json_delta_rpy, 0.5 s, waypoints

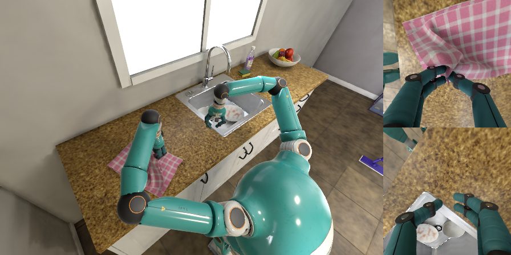R 470 -82 1007, 0 1 -100, 70 71 1, 20, tips 0 -17 142, 12 19 145, -12 20 145. L 495 269 1019, -1 -1 -100, 99 11 -1, 0, tips 0 8 144, 12 -9 146, -12 -8 145. Camera 60 464 1722, 49 -45 -74, -64 -77 5

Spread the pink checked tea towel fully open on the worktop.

{"right": {"position": {"x": -2.5, "y": 101.1, "z": -7.9}, "rotation": {"roll": -0.1, "pitch": 0.2, "yaw": -11.0}, "grip": 0.29, "thumb": {"thumb_x": 0.0, "thumb_y": -10.1, "thumb_z": 3.4}, "index": {"index_x": 0.0, "index_y": 6.6, "index_z": 2.3}, "middle": {"middle_x": 0.0, "middle_y": 6.5, "middle_z": 2.0}}, "left": {"position": {"x": 8.7, "y": 67.5, "z": 27.5}, "rotation": {"roll": 0.0, "pitch": -0.2, "yaw": -19.7}, "thumb": {"thumb_x": 0.0, "thumb_y": -24.8, "thumb_z": -15.7}, "index": {"index_x": 0.0, "index_y": 20.6, "index_z": -10.8}, "middle": {"middle_x": 0.0, "middle_y": 19.3, "middle_z": -10.0}}}
